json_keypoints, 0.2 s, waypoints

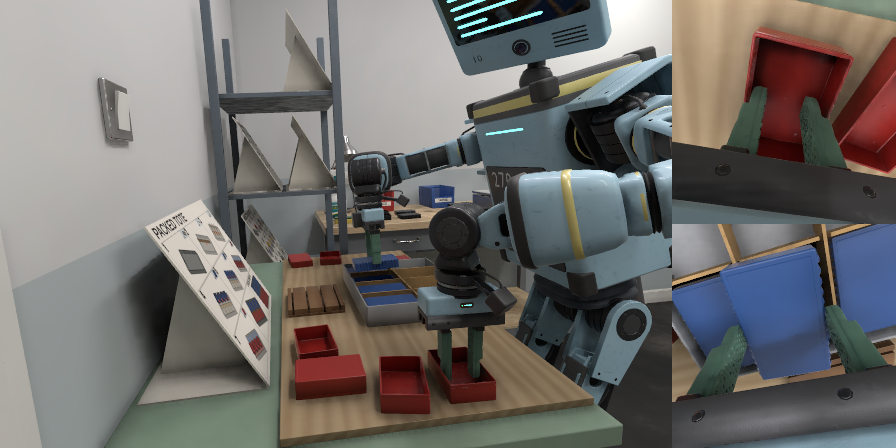R 440 -36 101, -4 6 -100, 1 100 6, 69. L 395 392 33, 0 0 -100, 100 -1 0, 30. Base. Camera 610 909 344, -8 -98 -16, -99 9 -5
{"right": {"points": [444.8, -43.5, 220.9, 439.2, -81.0, 98.5, 439.8, 8.2, 103.8]}, "left": {"points": [395.1, 392.5, 152.8, 420.0, 392.1, 32.8, 369.9, 392.7, 32.9]}, "base": [0.0, 0.0, 0.000]}

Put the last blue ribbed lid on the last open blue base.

{"right": {"points": [447.8, -33.5, 210.9, 444.4, -66.9, 88.7, 441.7, 14.4, 93.7]}, "left": {"points": [394.9, 392.3, 152.6, 419.8, 391.8, 32.6, 369.7, 392.4, 32.6]}, "base": [0.0, -0.1, 0.000]}
